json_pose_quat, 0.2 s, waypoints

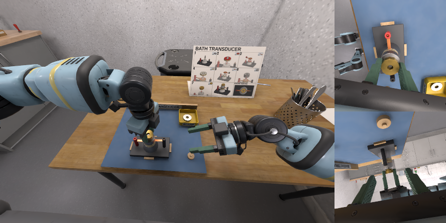R 421 -71 126, 0 91 -42, -100 0 0, 66. L 440 88 116, 0 0 -100, 95 -32 0, 37. Base. Camera 221 5 474, 69 4 -72, 6 -100 0
{"right": {"position": [0.421, -0.071, 0.126], "rotation": [0.381, -0.595, 0.598, 0.379], "gripper": 0.066}, "left": {"position": [0.440, 0.088, 0.116], "rotation": [0.002, -0.814, -0.581, 0.001], "gripper": 0.037}, "base": [0.000, 0.000, 0.000]}

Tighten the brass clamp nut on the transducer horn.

{"right": {"rotation": [0.381, -0.595, 0.597, 0.380]}, "left": {"gripper": 0.032}}
